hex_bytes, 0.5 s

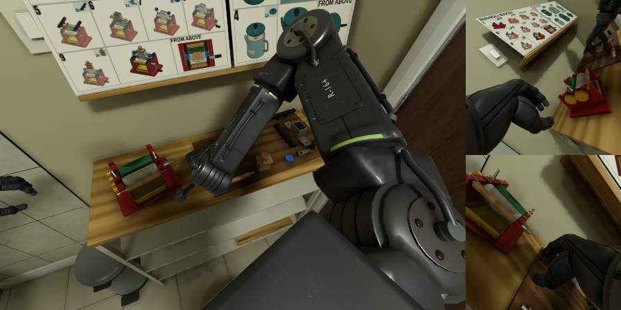R -104 493 353, -1 97 24, -51 -21 84, 25, tips 12 21 104, 18 58 106, 3 58 106, -10 59 102, -23 59 92. L -461 408 215, 16 89 42, -33 46 -83, 20, tips 12 -23 104, 18 -56 105, 3 -55 105, -10 -56 102, -23 -58 92. Base. Head -38 50. Camera 607, 0 76 65, 100 0 0

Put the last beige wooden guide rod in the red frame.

3E56A8A009CC71C8E1B128008008008008008008008008008008008008008008008067F9800800800800C03800800800800800800800800800800800800800800800800800800800800
